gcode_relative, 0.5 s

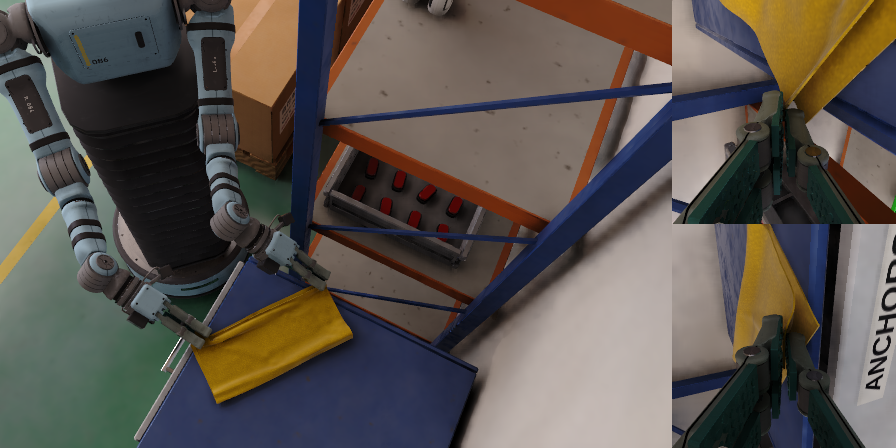R 688 2 1129, 67 64 -38, -27 -26 -93, 2. L 647 271 1130, 56 65 -52, -34 -40 -85, 1. Camera 1025 68 2367, -36 21 -91, 33 94 8

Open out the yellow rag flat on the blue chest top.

T1 G91 G1 X-1.5 Y9.8 Z-0.4 A0.1 B-0.1 C0.1 S0.0
T2 G91 G1 X-0.4 Y9.3 Z-0.2 A-0.1 B0.0 C3.3 S0.0
